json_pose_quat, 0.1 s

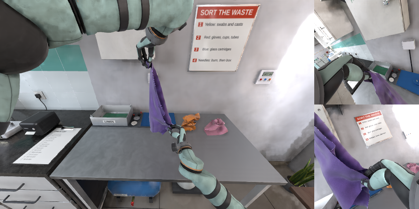R 520 -52 223, 70 69 -19, 71 -64 29, 0, tips 13 37 102, 18 45 104, 4 43 104. L 544 49 532, 38 -1 -93, -47 -87 -18, 0, tips 14 -38 105, 17 -46 106, 3 -37 105. Base. Head 1 27. Camera 109 1 599, 87 2 -50, 2 -100 0
{"right": {"position": [0.520, -0.052, 0.223], "rotation": [0.150, -0.664, -0.395, -0.618], "gripper": 0.000, "thumb": [0.013, 0.037, 0.102], "index": [0.018, 0.045, 0.104], "middle": [0.004, 0.043, 0.104]}, "left": {"position": [0.544, 0.049, 0.532], "rotation": [0.043, -0.947, 0.256, -0.187], "gripper": 0.000, "thumb": [0.014, -0.038, 0.105], "index": [0.017, -0.046, 0.106], "middle": [0.003, -0.037, 0.105]}, "base": [0.000, 0.000, 0.000], "head": [0.025, 0.473]}

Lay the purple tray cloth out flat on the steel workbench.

{"right": {"position": [0.520, -0.070, 0.231], "rotation": [0.147, -0.664, -0.451, -0.578], "thumb": [0.015, 0.048, 0.097], "index": [0.017, 0.036, 0.100], "middle": [0.003, 0.040, 0.103]}, "left": {"position": [0.544, 0.067, 0.522], "rotation": [-0.014, -0.956, 0.231, -0.177], "thumb": [0.015, -0.056, 0.096], "index": [0.016, -0.028, 0.099], "middle": [0.004, -0.033, 0.102]}, "head": [0.027, 0.474]}
